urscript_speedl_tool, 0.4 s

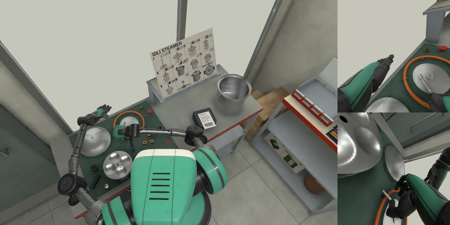R -290 1203 602, -1 91 42, -100 0 -4, 17, tips 17 25 106, 17 70 108, 6 44 74, -10 40 66, -22 39 60. L -386 1164 686, 26 97 4, 11 1 -99, 28, tips 56 -104 74, 26 -140 101, 4 -154 102, -17 -145 98, -39 -120 89. Base. Camera 1252, 0 84 54, 100 0 0

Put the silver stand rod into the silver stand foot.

speedl(in_tool([0.008, 0.001, 0.001, -0.01, -0.01, -0.05]), a=5) # right
rq_move(221) # right
set_thumb([-0.002, -0.003, 0.000]) # right
set_index([-0.001, -0.004, 0.000]) # right
set_middle([0.003, 0.000, 0.000]) # right
set_ring([0.000, 0.000, -0.001]) # right
set_little([0.000, 0.000, 0.000]) # right
speedl(in_tool([0.000, 0.000, 0.000, 0.00, 0.00, 0.00]), a=5) # left
rq_move(180) # left
set_thumb([0.000, 0.000, 0.000]) # left
set_index([0.000, 0.000, 0.000]) # left
set_middle([0.000, 0.000, 0.000]) # left
set_ring([0.000, 0.000, 0.000]) # left
set_little([0.000, 0.000, 0.000]) # left
set_base([0.000, 0.000, 0.000])
